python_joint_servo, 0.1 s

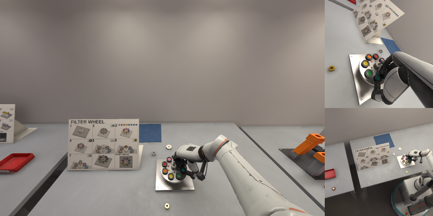R joints 17 -28 143 25 60 -96, 391 30 54, 0 0 -100, 75 66 0, 18, tips 24 39 155, 24 94 157, 9 62 105, -14 57 94, -31 56 83. Torso joints 384. Base. Camera 31 154 629, 88 -2 -47, -3 -100 0
arm.servo_j([0.291, -0.491, 2.501, 0.432, 1.039, -1.683])
arm.gripper.move(0.018)
arm.move_thumb(0.024, 0.039, 0.155)
arm.move_index(0.024, 0.094, 0.157)
arm.move_middle(0.009, 0.062, 0.105)
arm.move_ring(-0.014, 0.057, 0.094)
arm.move_little(-0.031, 0.056, 0.083)
torso.move(0.384)
base.move(0.000, 0.000, 0.000)

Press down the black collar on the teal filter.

arm.servo_j([0.290, -0.497, 2.493, 0.421, 1.051, -1.673])
arm.gripper.move(0.017)
arm.move_middle(0.009, 0.062, 0.104)
arm.move_little(-0.030, 0.056, 0.084)
